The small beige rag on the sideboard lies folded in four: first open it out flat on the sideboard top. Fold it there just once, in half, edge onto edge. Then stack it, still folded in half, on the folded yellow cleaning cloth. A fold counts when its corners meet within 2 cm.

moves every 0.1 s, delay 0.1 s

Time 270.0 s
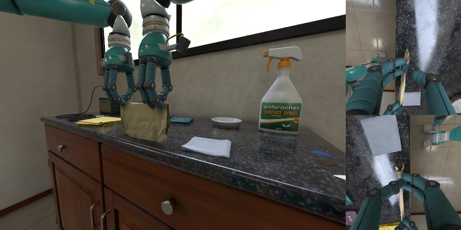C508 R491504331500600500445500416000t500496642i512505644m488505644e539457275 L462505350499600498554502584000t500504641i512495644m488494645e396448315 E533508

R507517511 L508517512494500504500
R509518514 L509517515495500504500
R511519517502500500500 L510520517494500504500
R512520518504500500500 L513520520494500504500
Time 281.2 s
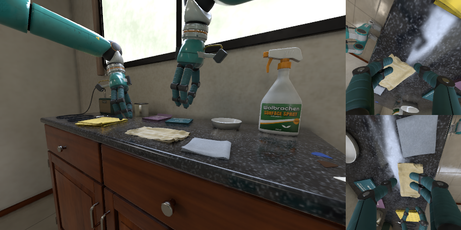C508 R510501343490597522445513418026t500478646i512521647m488521647e561458275 L458516369523596485499515599044t500531645i512470646m488470647e400450319 E533508

R507484469500500503500 L507496498500484507500
R507487468500500503500 L507497497500484507500
R506490469500499503500 L507497498500483507500
R504495481 L508498498501483507500
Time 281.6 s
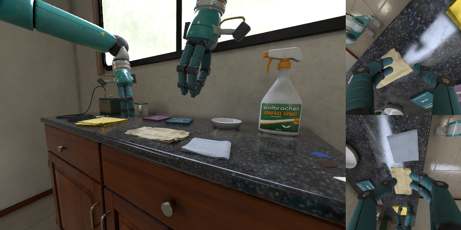C508 R513494329486596523444511418026t500478646i512521647m488521647e575456271 L461515368515598490473514595044t500531645i512470646m488470647e401449320 E533508

R501499494499500501500 L508499498501483506500
L508501498501483506500
L507502498502483506500e508495504
L508502498502483506500
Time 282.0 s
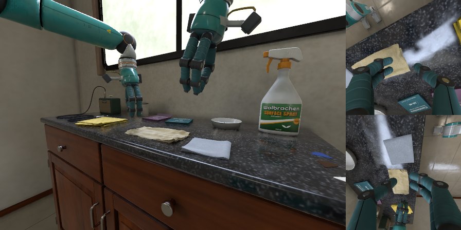C508 R513494326484596523444510418026t500478646i512521647m488521647e580457269 L465515367507600495448508585044t500531645i512470646m488470647e404448321 E533508

L508502498503483505500
L507504498503483505500
R500500500 L506504498503483505500
L506505498503483505500
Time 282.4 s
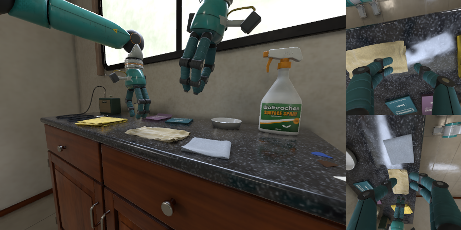C508 R513493326484596522444510417026t500478646i512521647m488521647e579456269 L468516366500600500428500569044t500531645i512470646m488470647e407446323 E533508

L506505498503484504500
L504503499502490503500
hold
hold
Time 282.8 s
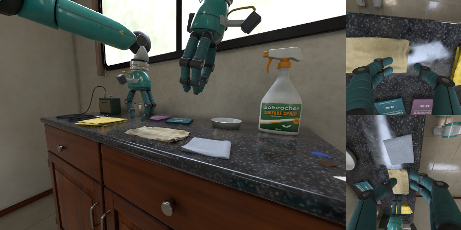C508 R513493326484596522444510417026t500478646i512521647m488521647e579456269 L469517366494600504416493554044t500531645i512470646m488470647e410446325 E533508

hold
L499507499498500496500
L498515499496500493500
L498518500495500492500
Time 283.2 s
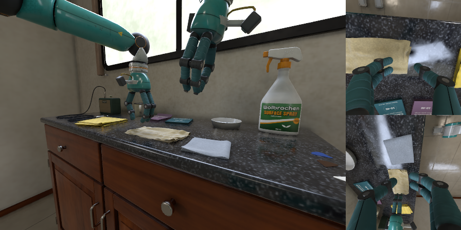C508 R513493326484596522444510417026t500478646i512521647m488521647e579456269 L469520366498600501416497554044t500531645i512470646m488470647e410446325 E533508

L499517501496500493500
L499513501498500496500
L500509500
L500506500
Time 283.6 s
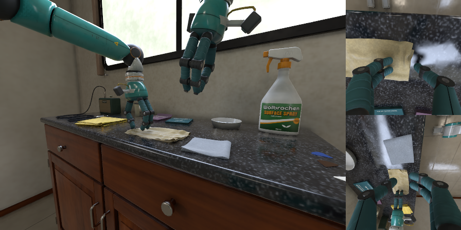C508 R513493326484596522444510417026t500478646i512521647m488521647e579456269 L469526366506600497416507554044t500531645i512470646m488470647e408449325 E533508

L500504500
L500505500
hold
hold
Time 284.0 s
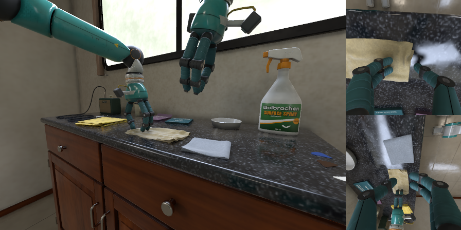C508 R513493326484596522444510417026t500478646i512521647m488521647e579457269 L469527366505600497416506554043t500531645i512470646m488470647e408449325 E533508

L501504499500500501500t500501501
L501503499500500502500t500498501i500503500m500502500
L502503499t500495499i500504499m500504499
L502503498t500488497i500509498m500510498
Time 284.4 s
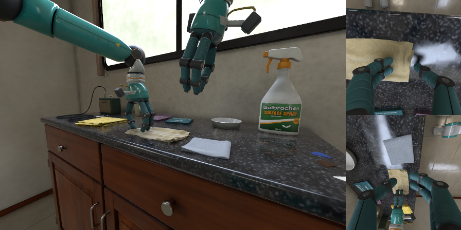C508 R513493326484596522444510417026t500478646i512521647m488521647e579457269 L469527366503600498416503554043t500531645i512471646m488471646e409449325 E533508

L503503498t500479493i500515496m500516496
L503502498t500478493i500516496m500516496
L502500498t500481494i500516496m500516496
L502499498t500489497i500511497
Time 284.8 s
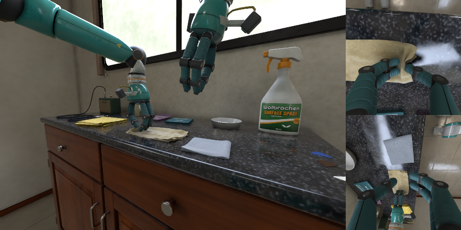C508 R513493326484596522444510417026t500478646i512521647m488521647e579456269 L470528365503600497416504554005t500509639i512487643m488487643e409449326 E533508

L502499499t500497501i500506500m500506500
L503500499t500501503i500502501m500502501
L503500498t500503504i500500502m500500502
L503500498t500503503
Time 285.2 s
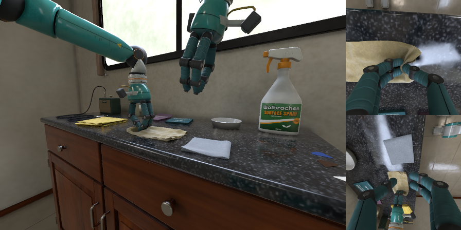C508 R513493326484596522444510417026t500478646i512521647m488521647e579456269 L471527364503600497416504554000t500506640i512491643m488492643e409449326 E533508

L502500499t500503502m500499501e502496500
L502500499t500501501i500500501m500500501
L503500498t500499500i500501500m500501500
L503501498t500497499i500503499m500503499
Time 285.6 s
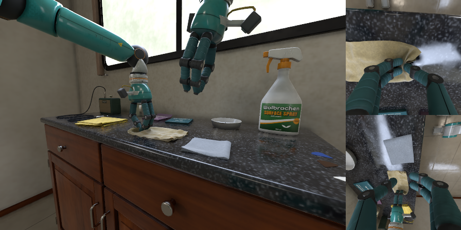C508 R513493326484596522444510417026t500478646i512521647m488521647e579456269 L472527364503600498416504554001t500509643i512491645m488491645e410448326 E533508

L502500498t500490496i500508497m500508497
L502500498t500484492i500513495m500513495
L502500499t500481489i500515493m500516493
L502500499t500481488i500516492m500516492
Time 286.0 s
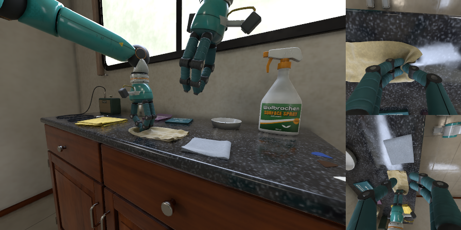C508 R513493326484596522444510417026t500478646i512521647m488521647e579457269 L473527363503600497416504554000t500506642i512494644m488494644e411448326 E533508

Lt500480488m500516492
hold
L501497500
L500494500
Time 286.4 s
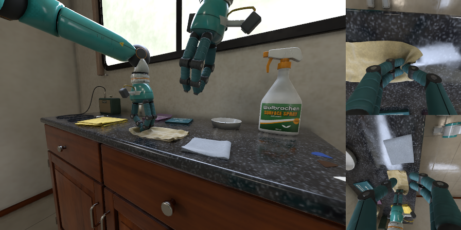C508 R513493326484596522444510417026t500478646i512521647m488521647e579457269 L474527362503600497416504554000t500505642i512494644m488494644e411448326 E533508

L500489500
L500485500
L499481501
L498480501
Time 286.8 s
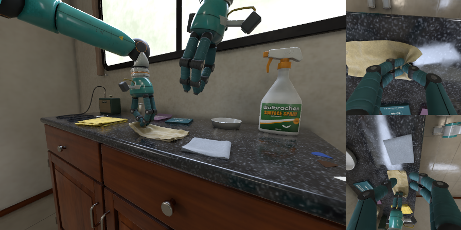C508 R513493326484596522444510417026t500478646i512521647m488521647e579457269 L474522363503600498416504554000t500505642i512494644m488494644e410447326 E533508

L498487501
hold
L500500500
hold
hold
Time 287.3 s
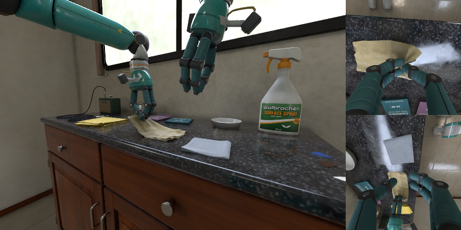C508 R513493326484596522444510417026t500478646i512521647m488521647e579457269 L473517363503600497416504554000t500505642i512494644m488494644e409446325 E533508

L494494504
L488488509
L483486515501501500500
L480488520501502500500
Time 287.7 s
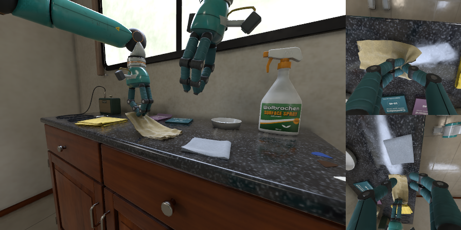C508 R513493326484596522444510417026t500478646i512521647m488521647e579457269 L470514366503600498416504554000t500505642i512494644m488494644e408446324 E533508

L477489524500503500500
L475490526
L473491528
L471493529500499501500
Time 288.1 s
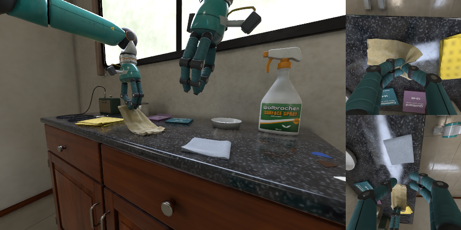C508 R513493326484596522444510417026t500478646i512521647m488521647e579457269 L459509376504600498418504557000t500505642i512494644m488494644e407447323 E533508

L470494529500497501500e506498503
L470495528501495501500
L469496527501494500500
L467498525501494500500
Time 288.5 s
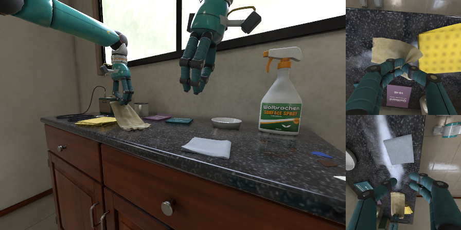C508 R513493326484596522444510417026t500478646i512521647m488521647e579456269 L446506389503600498415504552000t500505642i512494644m488494644e409446324 E533508

L467500523501493500500
L467502520500493501500
L466505517500494501500
L466508516501495501500
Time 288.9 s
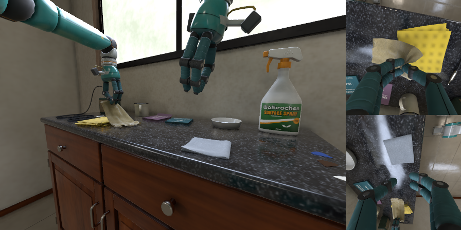C508 R513493326484596522444510417026t500478646i512521647m488521647e579456269 L431507399503600498410504543000t500505642i512494644m488494644e412448327 E533508

R500500500 L468511514501497500500
L470513513501498500500
L473514512501498501500
L476514510502498501500
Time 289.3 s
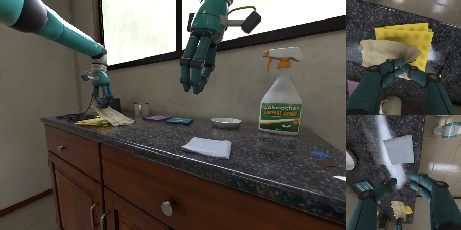C508 R513493326484596522444510417026t500478646i512521647m488521647e579456269 L418512405504600499408504539000t500505642i512494644m488494644e416453330 E533508

L479513509503498501500
L482512507504499502500
L487510505504500502500
L491507504503500501500
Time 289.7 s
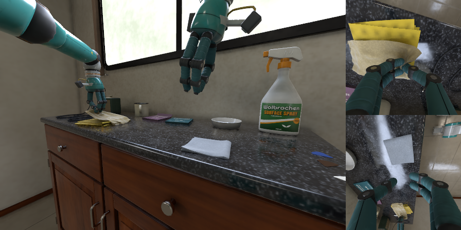C508 R513493326484596522444510417026t500478646i512521647m488521647e579456269 L409517408502600503407500537000t500505642i512494644m488494644e418458333 E533508

L495503502
hold
hold
hold
L500503500499500500500
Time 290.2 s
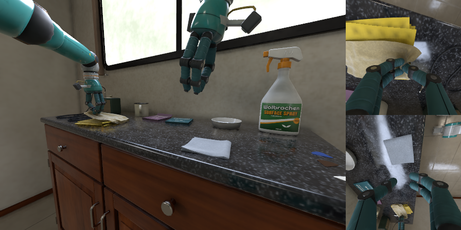C508 R513493326484596522444510417026t500478646i512521647m488521647e579456269 L407519409501600505407499537000t500505642i512494644m488494644e417459332 E533508

L500505499498500499500
L500505499
L499504500t500483490i500514494m500514493
L498502501t500488494i500510496m500510496
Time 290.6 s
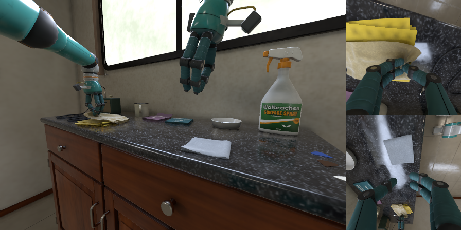C508 R513493326484596522444510417026t500478646i512521647m488521647e579456269 L407520409502600503407501537000t500505642i512494644m488494644e419461333 E533508

L498501501t500491496i500507497m500508497
L497501501501500501500t500495498i500504499m500504499
L496500501t500504501i500497501m500497501
L496499501501500500500t500510503i500491502m500491502
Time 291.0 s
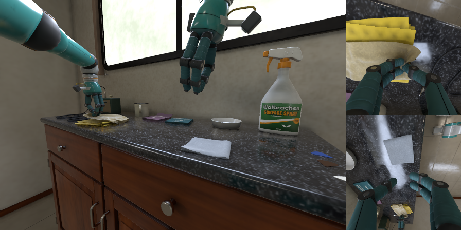C508 R513493326484596522444510417026t500478646i512521647m488521647e579456269 L406521409502600504407500537000t500506643i512494645m488494645e419461333 E533508

L498500502501500500500t500510503
L497500502t500511502i500490501m500490501
L496500502501500501500t500505500i500495500m500495500
L497500501502500501500t500506500i500494500m500494500
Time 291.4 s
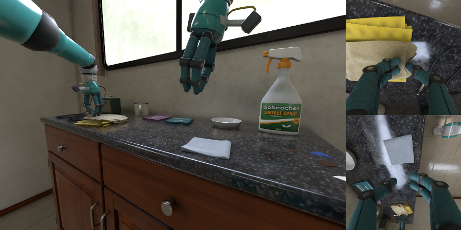C508 R513493326484596522444510417026t500478646i512521647m488521647e579456269 L405521410501600505407499537014t500516646i512485646m488485647e420462334 E533508

L497499501t500503500
L497499501501500500500t500506500i500494500m500494500
L498500501501500500500t500504500
hold
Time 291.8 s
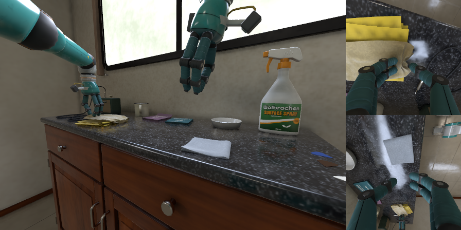C508 R513493326484596522444510417026t500478646i512521647m488521647e579456269 L403521411501600507407498538026t500522646i512479646m488479647e418462333 E533508

hold
L500496500
L500492500
L500485500
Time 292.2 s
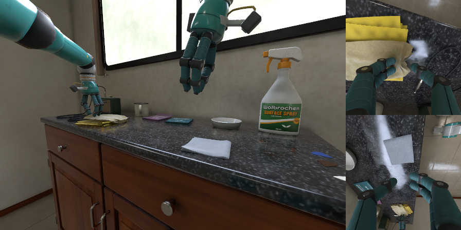C508 R513493326484596522444510417026t500478646i512521647m488521647e579456269 L403520411501600508407498537031t500525646i512476646m488476647e418461333 E533508

L500481500501500500500
L501487500
hold
hold
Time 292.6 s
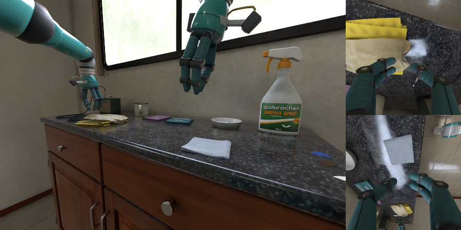C508 R513493326484596522444510417026t500478646i512521647m488521647e579456269 L403513411501600509407497537031t500525646i512476646m488476647e417458332 E533508

hold
L506502497498500500500t500497500i500503500m500503500
L512504494496500500500t500494498i500503499m500504499
L516506493494500499500t500497500i500502500m500503500
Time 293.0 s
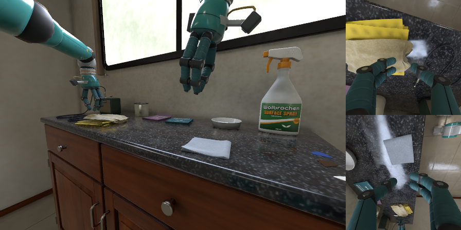C508 R513493326484596522444510417026t500478646i512521647m488521647e579456269 L405514410501600507407498538029t500523646i512477646m488477647e417458332 E533508

L516507493494500498500t500496500i500504500m500505500
L513510494496500499500t500497501i500503501
L509511495498500499500t500496500i500504500m500505500
L505511497t500497500i500504500
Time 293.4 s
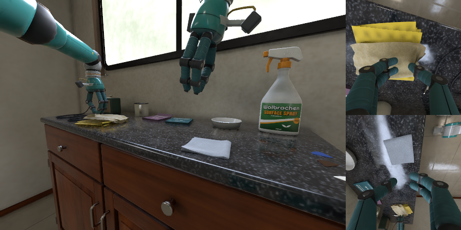C508 R513493326484596522444510417026t500478646i512521647m488521647e579456269 L411518407502600500407502538019t500518645i512481646m488482646e418458333 E533508

L502511499t500496499i500503499m500503499
L500509500t500489496i500508497m500508497e501500501
L500506500t500498500i500501500m500501500
L500503500t500496499i500503500m500503500
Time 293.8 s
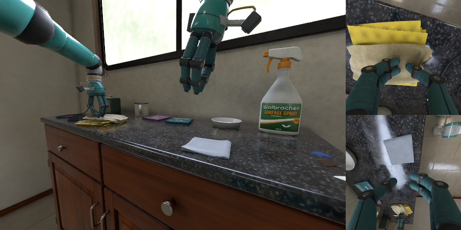C508 R513493326484596522444510417026t500478646i512521647m488521647e579456269 L412522406503600499407503537006t500511643i512487645m488488645e417459332 E533508

Lt500494498i500505499m500506499
Lt500496499i500504499m500505499
Lt500499500i500502500m500502500
Li500500501m500500501
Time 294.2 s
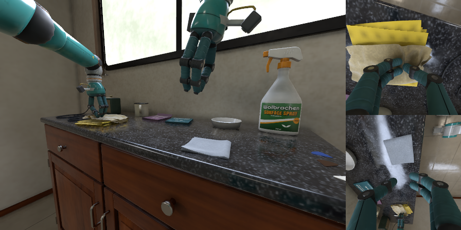C508 R513493326484596522444510417026t500478646i512521647m488521647e579456269 L412522406503600500407503537000t500508643i512490645m488492645e417458332 E533508

Lt500503502i500499501m500498501
L500503500
L500504500t500503502i500498501
L499505500m500498501
hold
Lt500504502m500498501
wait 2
L498504501
L497503501i500497501m500497501
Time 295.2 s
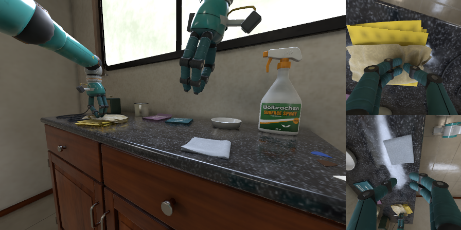C508 R513493326484596522444510417026t500478646i512521647m488521647e579456269 L412522406503600500407503537001t500508643i512490645m488491645e417458332 E533508

L497503501t500506502i500496501m500496501
L497504502t500510502i500494501m500492501
L496504502t500512502i500493501m500491501
L496504502t500512502i500493501m500492501
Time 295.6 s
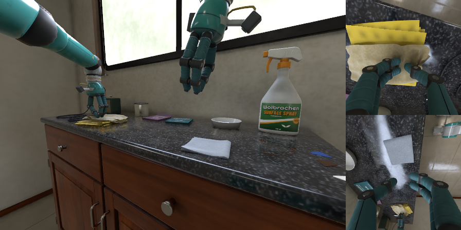C508 R513493326484596522444510417026t500478646i512521647m488521647e579456269 L411522407503600500407503537008t500511644i512486645m488487646e418459333 E533508

L496504501t500514502i500491501m500490501
L496504501500500501500t500516502i500490501m500489501
L496504501501500501500t500518503i500488502m500488501
L496504502t500518502i500487501m500488500
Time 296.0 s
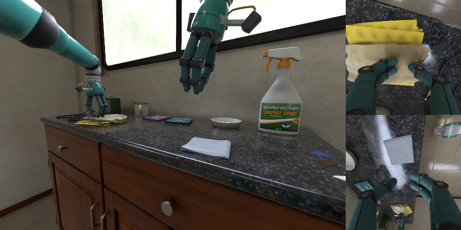C508 R513493326484596522444510417026t500478646i512521647m488521647e579456269 L410522407503600500407502537023t500520644i512479645m488479646e419460334 E533508

L495504502t500518502i500487501m500488500
L495504502t500520502i500486501m500489500
L495504501501500501500t500517502i500489501m500497501
L496503501t500507500i500489501m500498501
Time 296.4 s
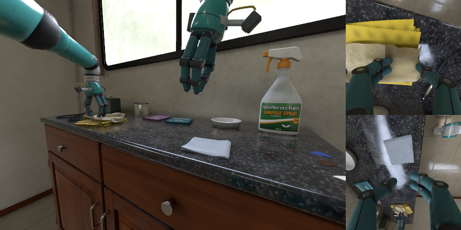C508 R513493326484596522444510417026t500478646i512521647m488521647e579456269 L408522408503600501407502537051t500536645i512469646m488466646e420461334 E533508

L495503501501500501500t500500499i500498501m500501500
L496504502t500501500i500498501m500499500
L496503502501500501500t500495499i500504500m500505499
L496503502t500495500i500505500
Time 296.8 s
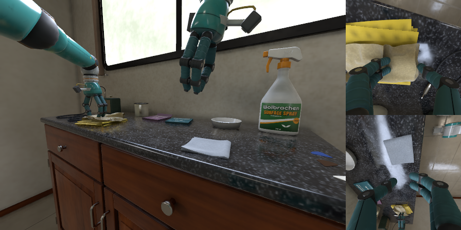C508 R513493326484596522444510417026t500478646i512521647m488521647e579456269 L407522408503600502407502537057t500539645i512465646m488465646e419461334 E533508

L495503502502500502500t500497500i500503500m500502500
L496503502t500501501i500499501m500496501
Lt500504501i500498501m500494501
Lt500503500i500498500m500495500
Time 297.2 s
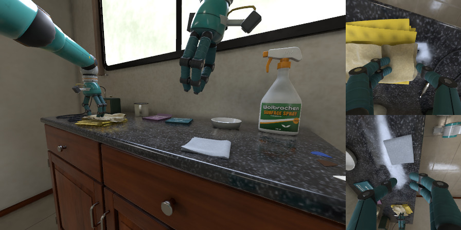C508 R513493326484596522444510417026t500478646i512521647m488521647e579456269 L406522408502600504407500537054t500537646i512464646m488467647e417460333 E533508

Li500498501
Lm500498500
L498503501
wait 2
L499500501
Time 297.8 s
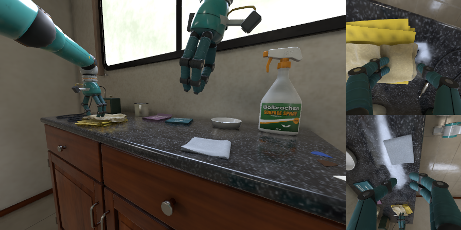C508 R513493326484596522444510417026t500478646i512521647m488521647e579456269 L406522408502600504407500537059t500539645i512462646m488463647e418460333 E533508

L499495501t500503500i500496501m500496500
L501484499i500495500
L504474497t500504500m500496500
L510472491498501501500t500508500i500493499m500492500
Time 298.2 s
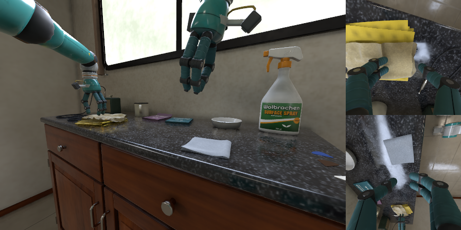C508 R513493326484596522444510417026t500478646i512521647m488521647e579456269 L406517408501600504407500537065t500541645i512458647m488460647e417458332 E533508

L518474485496502501500
L521479481497502501500i500496500
L521485479498502500500
L516492483
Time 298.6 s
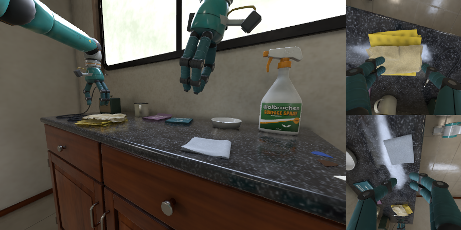C508 R513493326484596522444510417026t500478646i512521647m488521647e579456269 L414506401499600501408499540078t500548645i512453647m488453647e412450327 E533508

L510496490
L505499495
L502500498500500500500
L500500500
